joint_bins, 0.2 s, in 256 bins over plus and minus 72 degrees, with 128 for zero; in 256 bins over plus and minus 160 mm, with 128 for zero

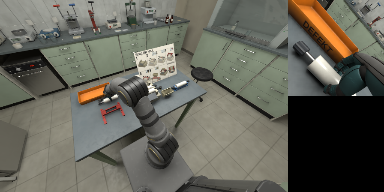R joints -14 33 1 99 -40 15 51, 575 119 22, 0 0 -100, 100 -1 0, 30, tips 13 19 105, 18 61 106, 3 61 106. Torso joints 514. Base. Head -29 50. Camera 7 121 642, 56 -32 -76, -49 -87 0

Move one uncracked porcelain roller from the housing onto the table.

128 128 128 128 128 128 128 98 127 118 131 128 136 130 128 133 129 128 128 128 128 128 128
